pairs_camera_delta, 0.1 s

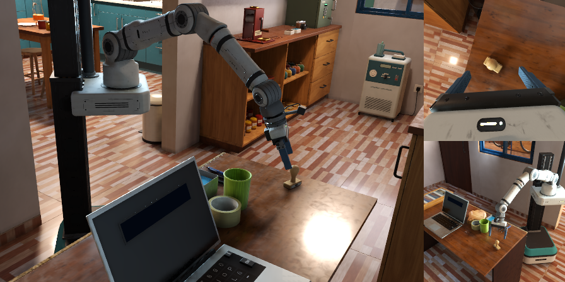R 246 53 1382, 35 89 29, -19 37 -91, 110. Camera 665, 5 -92 -38

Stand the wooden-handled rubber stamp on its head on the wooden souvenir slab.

position x=+5 y=+10 z=+4 grip=-33
